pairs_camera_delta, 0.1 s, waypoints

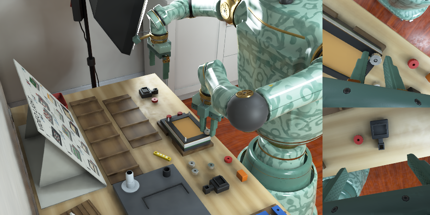R -10 -150 1461, 0 83 56, -44 -51 74, 110. L 153 74 1230, 1 82 57, 73 38 -56, 28. Base. Camera 825, -1 -82 -57

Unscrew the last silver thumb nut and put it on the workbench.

R: position x=+0 y=+0 z=+0 rotation rx=+0.2 ry=+0.1 rz=-0.2 | L: position x=+1 y=+0 z=+0 rotation rx=+0.2 ry=+24.7 rz=+17.0 | base forward=+0 left=+0 turn_left=+0.0
